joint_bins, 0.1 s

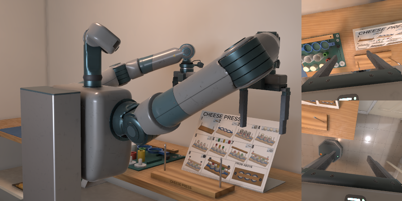R joints 17 118 4 120 -55 94 -152, 352 -482 330, 0 0 -100, 0 -100 0, 128. L joints 102 21 -78 74 -83 109 -124, 683 122 287, 0 0 -100, 1 -100 0, 120. Torso joints 705. Base. Camera -814 -1181 592, 69 71 -14, 72 -70 1

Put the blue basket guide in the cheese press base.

128 128 128 128 128 128 128 255 125 136 127 130 125 126 121 239 128 128 128 128
